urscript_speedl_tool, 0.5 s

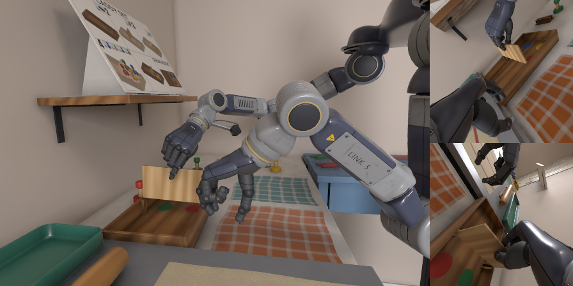R -114 188 629, -47 88 2, -18 -8 -98, 0, tips 15 39 125, 16 55 126, 6 45 62, -10 43 55, -22 42 51. L 15 209 444, -9 99 6, 86 10 -50, 41, tips 15 -19 124, 23 -75 125, 6 -75 125, -10 -40 66, -22 -39 60. Base. Camera 1114, -1 17 99, 100 3 0

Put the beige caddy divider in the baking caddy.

speedl(in_tool([0.003, -0.001, 0.014, 0.01, 0.03, 0.00]), a=5) # right
rq_move(255) # right
set_thumb([0.000, 0.000, 0.000]) # right
set_index([0.000, 0.000, 0.000]) # right
set_middle([0.000, 0.000, 0.000]) # right
set_ring([0.000, 0.000, 0.000]) # right
set_little([0.000, 0.000, 0.000]) # right
speedl(in_tool([0.000, 0.000, 0.000, 0.00, 0.00, 0.00]), a=5) # left
rq_move(145) # left
set_thumb([0.000, 0.000, 0.000]) # left
set_index([0.000, 0.000, 0.000]) # left
set_middle([0.000, 0.000, 0.000]) # left
set_ring([0.000, 0.000, 0.000]) # left
set_little([0.000, 0.000, 0.000]) # left
set_base([0.000, 0.000, 0.000])
